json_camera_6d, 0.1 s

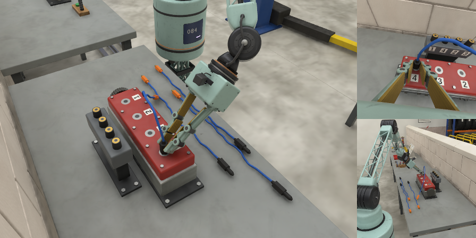R -27 67 848, -59 77 22, -54 -59 61, 24. Camera 798, 0 -72 -70
{"arm": {"position": [-0.027, 0.067, 0.848], "rotation": [-0.599, -0.240, -0.764, -0.537, -0.587, 0.606], "gripper": 0.024}}

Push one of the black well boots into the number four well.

{"arm": {"position": [-0.027, 0.067, 0.848], "rotation": [-0.600, -0.238, -0.764, -0.536, -0.589, 0.605], "gripper": 0.000}}
